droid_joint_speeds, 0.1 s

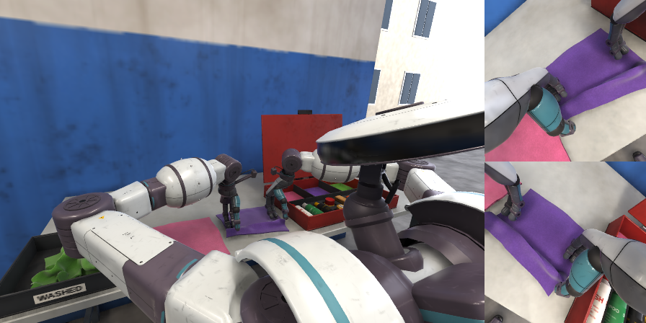R joints 127 53 -88 109 84 -82 53, 697 -183 860, -42 1 -91, 90 10 -42, 66, tips 21 15 154, 30 102 154, 6 102 154. L joints 124 36 -84 107 80 -87 66, 697 27 859, -42 -2 -91, -90 10 42, 66, tips 21 -15 153, 30 -102 154, 6 -101 154. Torso joints 277. Base. Camera -59 343 1361, 87 -40 -28, -41 -91 2

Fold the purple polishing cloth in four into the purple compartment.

[0.02, 0.01, 0.02, 0.02, 0.02, -0.03, 0.01, 0.43, 0.000, 0.000, 0.000, 0.000, 0.000, 0.000, 0.000, 0.000, 0.000, 0.02, 0.00, 0.02, 0.02, 0.02, -0.03, 0.01, 0.43, 0.000, 0.000, 0.000, 0.000, 0.000, 0.000, 0.000, 0.000, 0.000, 0.000, 0.000, 0.000, 0.00]
